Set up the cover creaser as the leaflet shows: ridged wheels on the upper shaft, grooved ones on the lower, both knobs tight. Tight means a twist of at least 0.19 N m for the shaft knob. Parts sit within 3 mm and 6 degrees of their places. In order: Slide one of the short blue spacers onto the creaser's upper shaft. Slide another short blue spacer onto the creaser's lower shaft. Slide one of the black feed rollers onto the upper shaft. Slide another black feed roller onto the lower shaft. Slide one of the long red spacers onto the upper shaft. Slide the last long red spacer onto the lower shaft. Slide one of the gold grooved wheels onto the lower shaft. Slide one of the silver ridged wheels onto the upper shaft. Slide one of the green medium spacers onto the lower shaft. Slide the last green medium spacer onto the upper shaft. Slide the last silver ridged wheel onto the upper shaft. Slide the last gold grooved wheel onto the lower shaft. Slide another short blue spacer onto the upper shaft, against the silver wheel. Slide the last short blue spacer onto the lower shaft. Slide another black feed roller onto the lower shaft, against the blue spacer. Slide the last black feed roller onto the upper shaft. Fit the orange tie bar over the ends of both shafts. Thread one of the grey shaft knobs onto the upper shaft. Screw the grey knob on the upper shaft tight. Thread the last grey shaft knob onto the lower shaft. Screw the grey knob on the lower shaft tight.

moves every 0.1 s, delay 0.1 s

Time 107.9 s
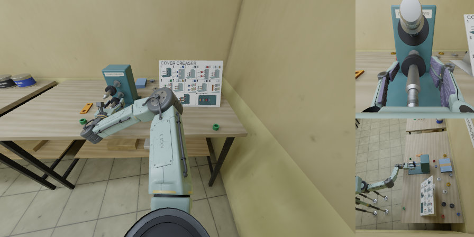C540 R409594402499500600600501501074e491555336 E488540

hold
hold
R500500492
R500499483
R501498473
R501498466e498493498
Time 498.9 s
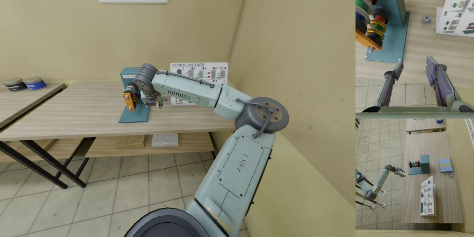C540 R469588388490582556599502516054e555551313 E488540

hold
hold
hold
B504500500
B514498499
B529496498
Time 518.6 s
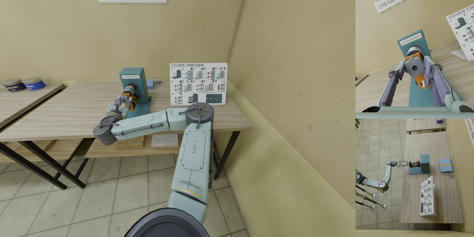C540 R429583392494500600589545506042e522571336 E488540

R498500502499500521500
R498500502499500522500
R498500502499500522500
R498500502499500521500
R498500502499500521500
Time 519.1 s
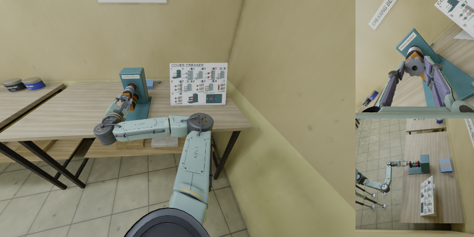C540 R429583392494500600567574504042e523583336 E488540

R498500502499500522500
R498500501499500522500
R498500502499500521500
R498500502499500522500
R498500502499500522500
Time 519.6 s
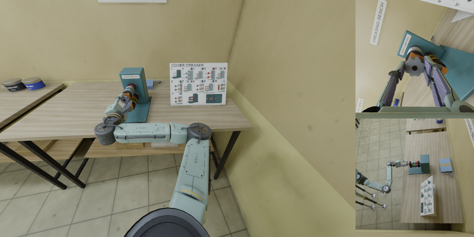C540 R429583392494500600531595502042e522595334 E488540

R498499501499500521500
R498499502499500521500
R498499502499500515500
R498500502500500508500
R498500502500500502500
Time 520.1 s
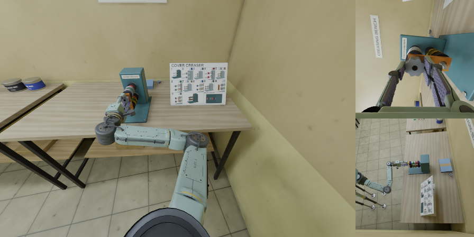C540 R429583392494500600507600500042e520604333 E488540

hold
hold
hold
R499500501
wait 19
R499500501500500502500
R499500501499500508500
R499500501499500513500
R499500501499500516500
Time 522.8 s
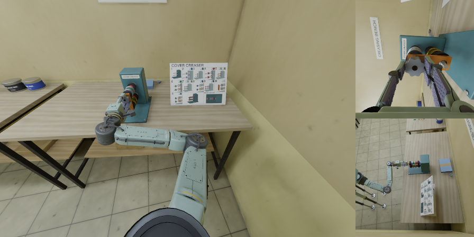C540 R429583392494500600500600500042e520607332 E488540

R499500501499500517500
R499500501499500517500
R499500501499500517500
R499500501499500516500
R499500501499500516500
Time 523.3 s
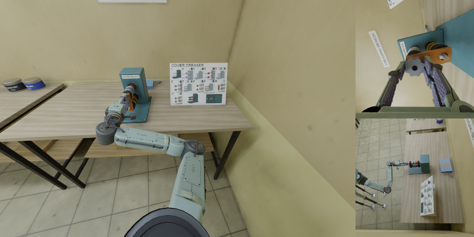C540 R429583392494500600469595498042e517616329 E488540

R499500501499500517500
R499500501499500517500
R499500501499500517500
R499500501499500517500
R499500501499500516500
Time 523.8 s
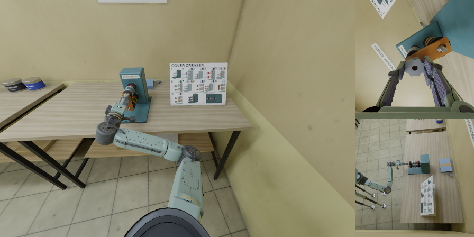C540 R429583392494500600445584497042e513623326 E488540

R499500501499500517500
R499500501499500517500
R499500501499500517500
R499500501499500516500
R499500501499500515500
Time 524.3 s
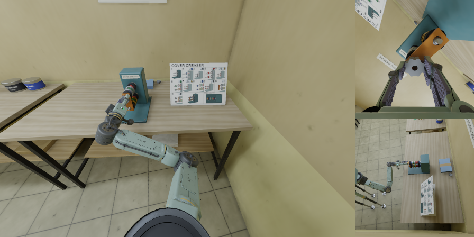C540 R429583392494500600423564495042e509630323 E488540

hold
hold
R499500501500500501500
R499500501500500511500
R499500501499500525500
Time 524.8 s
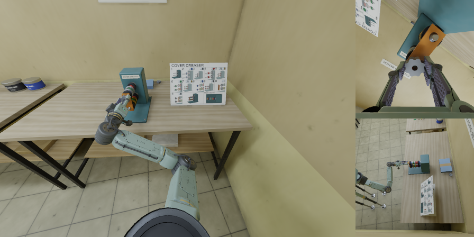C540 R429583392494500600417555495042e508632321 E488540

R499500501498500535500
R499500501498500538500
R499500501498500539500
R499500501498500538500
R499500501498500538500
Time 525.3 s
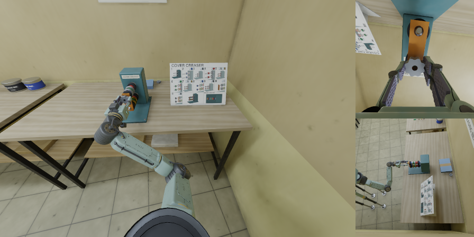C540 R429583392494500600400497494042e499642313 E488540

R499500501498500538500
R499500501498500538500
R499499501498500538500
R499499501498500537500
R499499501498500538500
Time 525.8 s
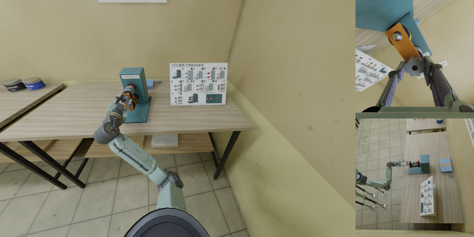C540 R429583392494500600423436495042e491648307 E488540

R499500501498500538500
R499500501498500538500
R499500501498501539500
R499500501498501538500
R499499501498500538500
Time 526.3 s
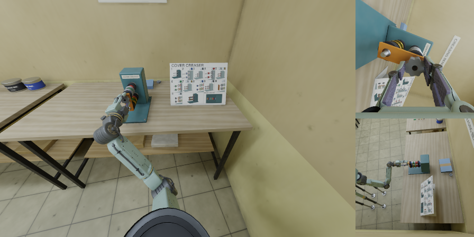C540 R429583392494500600479402499042e484651301 E488540

R499499501498500538500
R499499501498500538500
R499499501498500538500
R499500501498500537500
R499500501499500527500
